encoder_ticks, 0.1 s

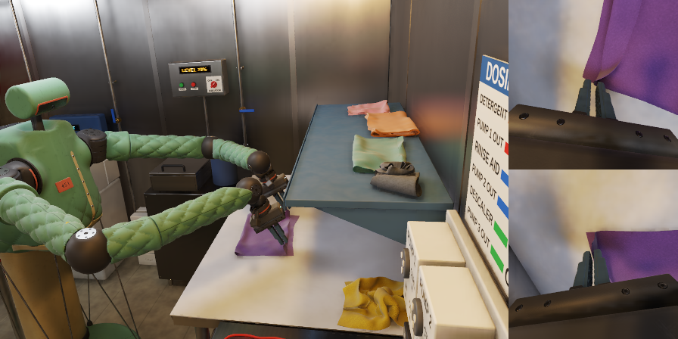R joints 83 26 -84 83 -117 71 -45, 987 -34 946, 46 11 -88, -86 -21 -47, 5. L joints 75 41 -73 93 56 -82 -35, 947 220 946, 47 4 -88, -88 -8 -47, 10. Torso joints 627. Base. Camera 1286 -1214 1646, -29 89 -34, 96 28 -8
2997,2349,1094,2990,722,2860,1540,5,2905,2511,1220,3112,2682,1120,1654,10,627,0,0,2048

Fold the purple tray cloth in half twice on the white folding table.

2997,2346,1094,2984,726,2858,1530,15,2906,2510,1221,3106,2684,1121,1651,15,627,0,0,2048
